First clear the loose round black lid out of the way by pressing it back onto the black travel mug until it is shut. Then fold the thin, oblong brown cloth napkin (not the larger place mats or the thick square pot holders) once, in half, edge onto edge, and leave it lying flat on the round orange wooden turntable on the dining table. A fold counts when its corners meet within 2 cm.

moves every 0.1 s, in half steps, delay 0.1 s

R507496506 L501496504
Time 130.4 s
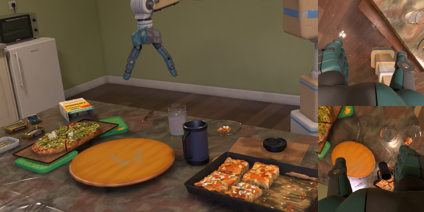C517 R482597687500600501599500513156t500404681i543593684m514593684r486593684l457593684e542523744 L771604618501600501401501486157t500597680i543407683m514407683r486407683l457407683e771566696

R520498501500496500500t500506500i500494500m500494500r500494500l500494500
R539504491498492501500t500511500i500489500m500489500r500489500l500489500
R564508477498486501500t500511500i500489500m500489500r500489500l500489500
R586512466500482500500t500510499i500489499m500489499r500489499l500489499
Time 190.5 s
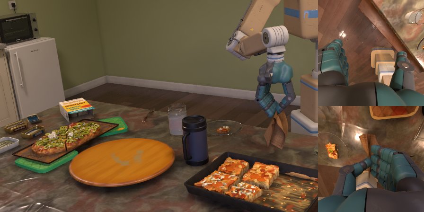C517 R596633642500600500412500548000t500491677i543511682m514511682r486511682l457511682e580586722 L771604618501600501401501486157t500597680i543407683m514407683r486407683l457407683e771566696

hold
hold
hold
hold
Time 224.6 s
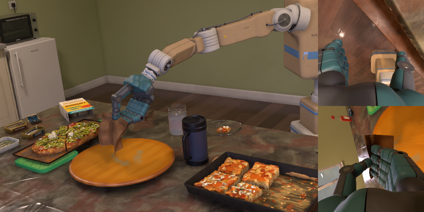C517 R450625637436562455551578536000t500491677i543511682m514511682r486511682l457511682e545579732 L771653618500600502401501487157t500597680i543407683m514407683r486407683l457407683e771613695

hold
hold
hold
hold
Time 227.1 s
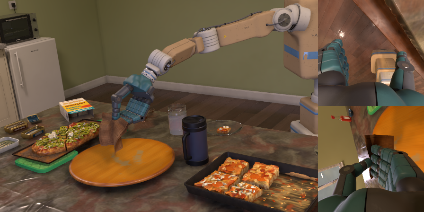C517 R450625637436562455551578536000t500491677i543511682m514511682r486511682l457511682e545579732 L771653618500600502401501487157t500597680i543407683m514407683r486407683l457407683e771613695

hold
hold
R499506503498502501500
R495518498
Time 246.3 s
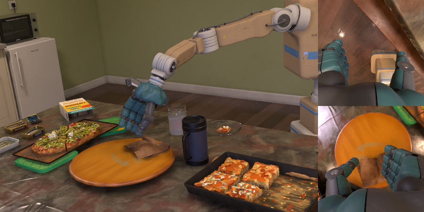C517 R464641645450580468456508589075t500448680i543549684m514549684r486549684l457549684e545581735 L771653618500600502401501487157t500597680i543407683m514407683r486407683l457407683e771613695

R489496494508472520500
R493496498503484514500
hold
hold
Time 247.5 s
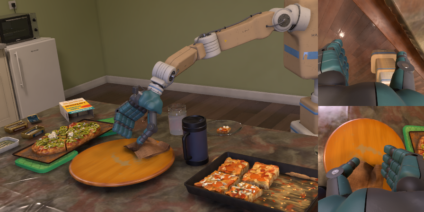C517 R460646642447576462425479563071t500451680i543547684m514547684r486547684l457547684e547586733 L771653618500600502401501487157t500597680i543407683m514407683r486407683l457407683e771613695

R500526500507484508500
R501530504504492505500
R503526503
R504514505501500502500
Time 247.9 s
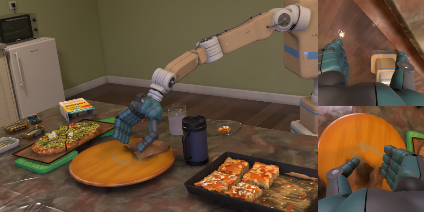C517 R460654641447575461421474556071t500450680i543547684m514547684r486547684l457547684e548591731 L771653618500600502401501487157t500597680i543407683m514407683r486407683l457407683e771613695

hold
hold
hold
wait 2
R506494510497502499500t500495500i500504500m500504500r500504500l500504500
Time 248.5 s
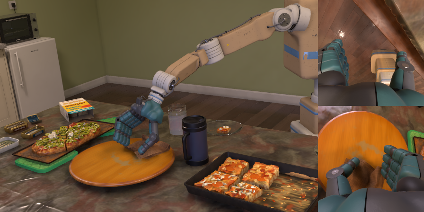C517 R460654641447575461422473556071t500450680i543547684m514547684r486547684l457547684e548591730 L771653618500600502401501487157t500597680i543407683m514407683r486407683l457407683e771613695

R511496517497502497500
Rt500496500
R506494509498500501500
R503500503
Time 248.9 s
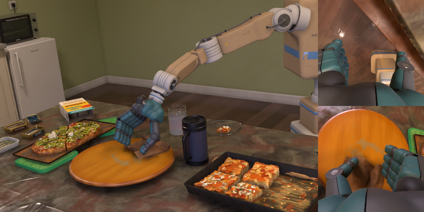C517 R461655643447575461422475557078t500447680i543551684m514551684r486551684l457551684e547591734 L771652618500600502401501487157t500597680i543407683m514407683r486407683l457407683e771613695

R501504504
R503502503
hold
hold
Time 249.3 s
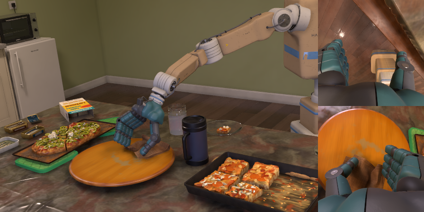C517 R461656643447575461422475557079t500447680i543551684m514551684r486551684l457551684e548592733 L771653618501600502401501487157t500597680i543407683m514407683r486407683l457407683e771613695

hold
R504494505
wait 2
R502496506
R502498506
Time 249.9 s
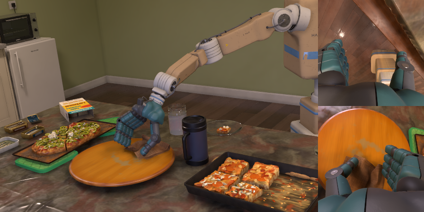C517 R461656643447575461422475557079t500447680i543551684m514551684r486551684l457551684e548592733 L771653618500600502401501487157t500597680i543407683m514407683r486407683l457407683e771613695

R504500505
R503500503
hold
R504500505t500499500
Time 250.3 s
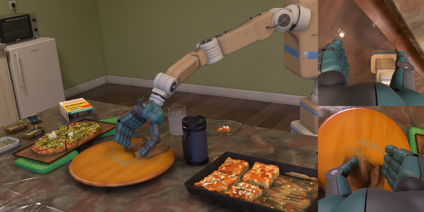C517 R461657643447575460422475557079t500447680i543551684m514551684r486551684l457551684e548592733 L771653618500600502401501486157t500597680i543407683m514407683r486407683l457407683e771613695

hold
hold
Rt500498500
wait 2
R504500505500500500500t500497500
R502500506497500499500
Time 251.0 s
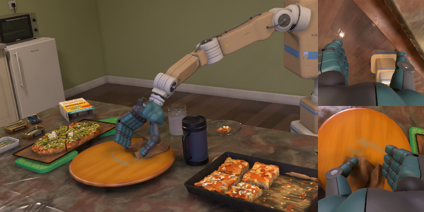C517 R461657643447575460422476558078t500447680i543551684m514551684r486551684l457551684e548592733 L771653618500600502401501487157t500597680i543407683m514407683r486407683l457407683e771613695

R502500506497500499500
hold
R504498505500500500500t500497500
hold
Rt500497500
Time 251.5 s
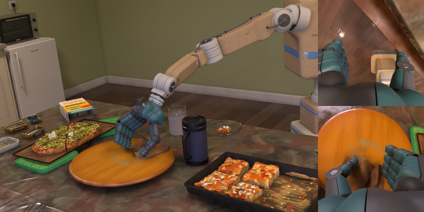C517 R461657643448575459422478558080t500446680i543551684m514551684r486551684l457551684e548592733 L771653618500600502401501487157t500597680i543407683m514407683r486407683l457407683e771613695

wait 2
R504500505500500500500
R504500505499500498500
hold
R502500506
hold
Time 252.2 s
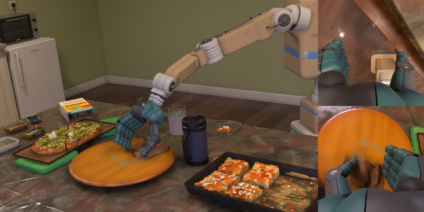C517 R461657643449575459421478558081t500445680i543551684m514551684r486551684l457551684e548592733 L771653618500600502401501486157t500597680i543407683m514407683r486407683l457407683e771613695

hold
Rt500499501
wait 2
Rt500497500i500502500m500502500r500502500l500502500
R505500507497502499500
Rt500495500i500503500m500503500r500503500l500505500
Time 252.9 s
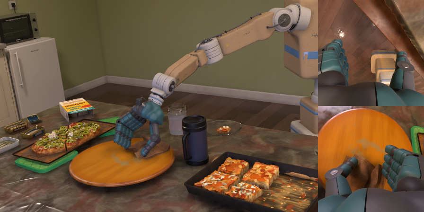C517 R461657643449575458421479558082t500444681i543552684m514552684r486552684l457552684e548592733 L771653618500600502401501487157t500597680i543407683m514407683r486407683l457407683e771613695

R505498507497502499500
R505498507i500504500m500504500r500504500l500506500
R505498507497502499500t500497500l500506500
Rt500495500i500504500m500504500r500504500l500508500
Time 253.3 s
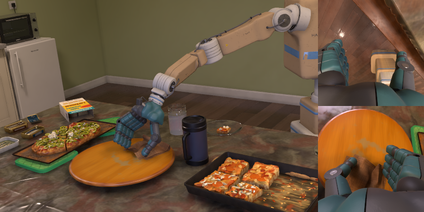C517 R461657643449575458422480559087t500441681i543555684m514555684r486555684l457555684e547592734 L771653618500600502401501487157t500597680i543407683m514407683r486407683l457407683e771613695

R507498506499502498500t500495499
R507498506499502496500t500493499i500504500m500504500r500504500l500508499
R506498504t500493499i500502500m500502500r500502500l500508499
Rt500497500
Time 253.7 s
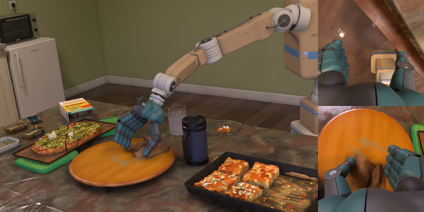C517 R462657643449575458422481560097t500437680i543560683m514560683r486560683l457560683e547592735 L771653618500600502401501487157t500597680i543407683m514407683r486407683l457407683e771613695

Rt500499500
Rt500501500
hold
Rl500505500
R504494505
R504486505t500501501
R502478506t500503500l500501500
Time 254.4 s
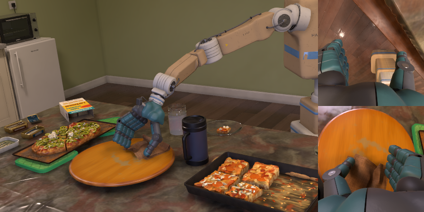C517 R462657643450576458422481560100t500436680i543562683m514562683r486562683l457562683e547591735 L771653618501600502401501486157t500597680i543407683m514407683r486407683l457407683e771613695

R502472506498500501500t500508500i500497500m500497500r500497500l500497500
R499478503t500514500i500494500m500494500r500494500l500494500
R490486497501502504500t500504500i500495500m500495500r500495500l500495500
R484494493504504505500t500505500i500491500m500491500r500491500l500491500
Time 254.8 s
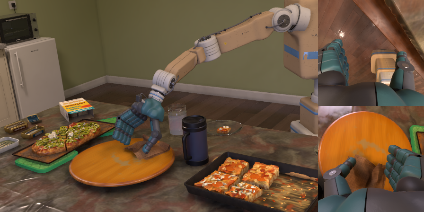C517 R461653643449575458422481560090t500443680i543558683m514558683r486558683l457558683e547590734 L771652618500600502401501487157t500597680i543407683m514407683r486407683l457407683e771613695

R483498494504506505500t500505500i500495500m500495500r500495500l500495500
R490498497503506503500i500495500m500495500r500495500l500495500
R499496503i500495500m500495500r500495500l500495500
Rt500505500i500497500m500497500r500497500l500497500
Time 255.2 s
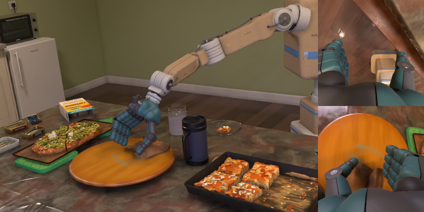C517 R457654641446575462425478562081t500446680i543553683m514553683r486553683l457553683e549591727 L771653618501600502401501487157t500597680i543407683m514407683r486407683l457407683e771613695

Rt500501500
R504498505t500504500i500499500m500499500r500499500l500499500
R503508503t500499500i500498500m500498500r500498500l500498500
R505510502
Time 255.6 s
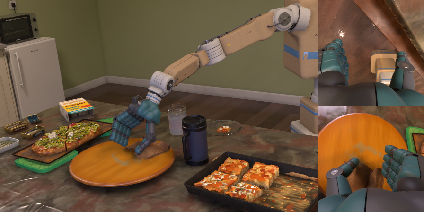C517 R457655641446575462425478562075t500449680i543550683m514550683r486550683l457550683e550592726 L771653618500600502401501486157t500597680i543407683m514407683r486407683l457407683e771613695

R506504504t500499500
hold
hold
hold
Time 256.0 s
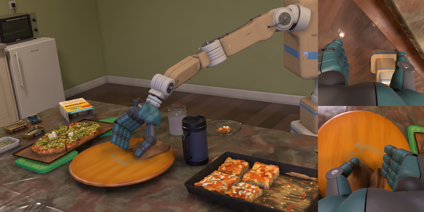C517 R457657641446575462425478563074t500449680i543548684m514548684r486548684l457548684e550593726 L771653618500600502401501487157t500597680i543407683m514407683r486407683l457407683e771613695

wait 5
R505498507
hold
R504500505
hold
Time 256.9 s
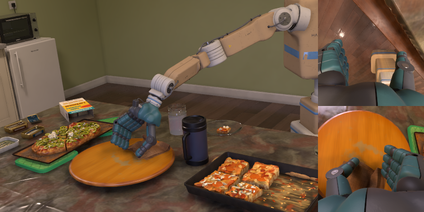C517 R457657641446575462425477562074t500449680i543548683m514548683r486548683l457548683e550593726 L771653618500600502401501487157t500597680i543407683m514407683r486407683l457407683e771613695

R506500504
hold
hold
hold
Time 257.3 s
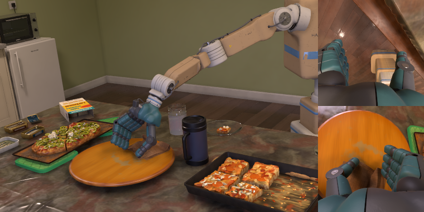C517 R457657641445575462425477562074t500449680i543548683m514548683r486548683l457548683e551593726 L771653618500600502401501487157t500597680i543407683m514407683r486407683l457407683e771613695

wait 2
R506502504500500500500
hold
R504500505500500500500t500499500
Rl500499500
hold
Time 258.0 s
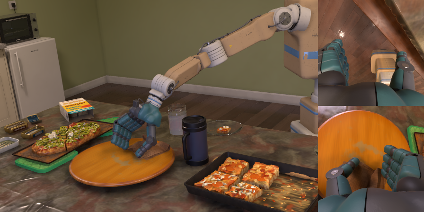C517 R457657641445575463425477562073t500449680i543548683m514548683r486548683l457548683e551594725 L771653618500600502401501487157t500597680i543407683m514407683r486407683l457407683e771613695

Rt500498500
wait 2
Rt500496500i500502500m500502500r500502500l500501500
R506498504t500495500
R506498504500502500500t500493500i500504500m500504500r500504500l500504500
Rt500492500i500503500m500503500r500503500
R506500504497502499500t500490500i500504500m500504500r500504500l500504500
R509500505497502499500t500490500
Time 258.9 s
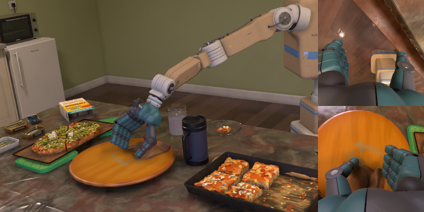C517 R457657641445575463426477563079t500447680i543551683m514551683r486551683l457551683e551594725 L771653618500600502401501487157t500597680i543407683m514407683r486407683l457407683e771613695

Rt500489500i500504500m500504500r500504500l500504500
R506498504500502500500t500490500l500504500
Rl500502500
Rl500501500
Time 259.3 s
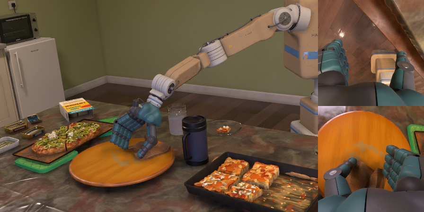C517 R458657641445575462427479565089t500440680i543555683m514555683r486555683l457555683e551594726 L771653618500600502401501486157t500597680i543407683m514407683r486407683l457407683e771613695

Rt500495500
Rt500496500
Rt500501500i500499500m500499500r500499500l500499500
R505494507t500505500i500498500m500498500r500498500l500498500
R507486506t500509500i500497500m500497500r500497500l500497500
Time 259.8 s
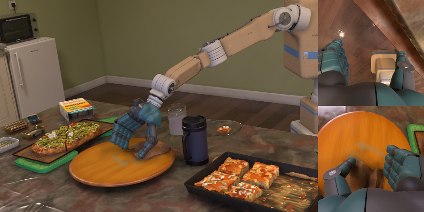C517 R458657641445575462427479565090t500439680i543555683m514555683r486555683l457555683e550593726 L771653618500600502401501486157t500597680i543407683m514407683r486407683l457407683e771613695

R504474505500500500500t500517499i500493500m500493500r500493500l500493500
R503462503t500526497i500489499m500489499r500489499l500489499
R504462500495500498500t500525496i500487499m500487499r500487499l500487499
R506466493490502495500t500500501i500498500m500498500r500498500l500498500
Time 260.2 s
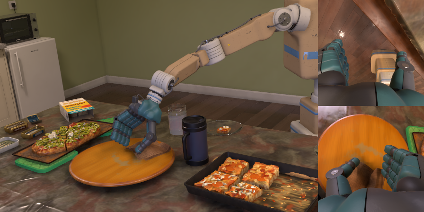C517 R458652640446575462427480565061t500458679i543545683m514545683r486545683l457545683e549590728 L771653618500600502401501487157t500597680i543407683m514407683r486407683l457407683e771613695

R506474487484502493500t500498502i500496501m500496501r500496501l500496501
R506476483480502493500t500500502i500493501m500493501r500493501l500493501
R508480482480502493500t500509501i500488500m500488500r500488500l500488500
R512482480483500494500t500511500i500488500m500488500r500488500l500488500
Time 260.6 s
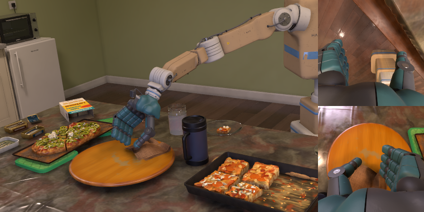C517 R459648636449572453427493568053t500460680i543538684m514538684r486538684l457538684e548589728 L771653618500600502401501487157t500597680i543407683m514407683r486407683l457407683e771613695

R515486479488500496500t500505499i500498499m500498499r500498499l500498499
R517490478492500497500t500513497i500494499m500494499r500494499l500494499
R520494479496500500500t500504500i500496500m500496500r500496500l500496500
R520496479t500506499i500497500m500497500r500497500l500497500
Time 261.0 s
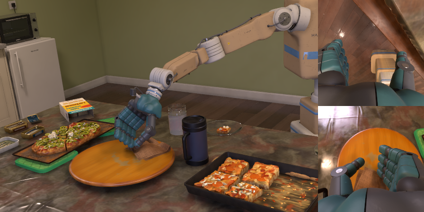C517 R461647630451570448427499568035t500470679i543531683m514531683r486531683l457531683e549590726 L771653618501600502401501487157t500597680i543407683m514407683r486407683l457407683e771613695

R522496479498500501500t500512497i500494499m500494499r500494499l500494499
R522496479t500499500i500501500m500501500r500501500l500501500
R519500482t500505499i500497500m500497500r500497500l500497500
R518506484t500494502i500501501m500501501r500501501l500501501
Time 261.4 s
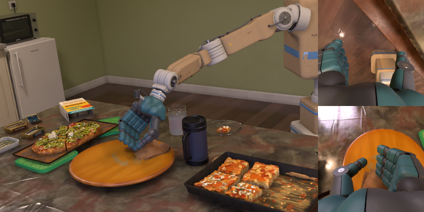C517 R465647625451570448427500568028t500474678i543528683m514528683r486528683l457528683e551591724 L771653618501600502401501487157t500597680i543407683m514407683r486407683l457407683e771613695

R515512490
R512514497
R505508502
hold
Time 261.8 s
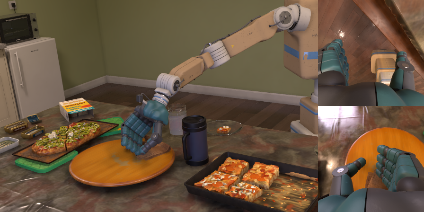C517 R466651622451570448427500568033t500470680i543529684m514529684r486529684l457529684e553594720 L771653618501600502401501487157t500597680i543407683m514407683r486407683l457407683e771613695

hold
R507494506
hold
hold
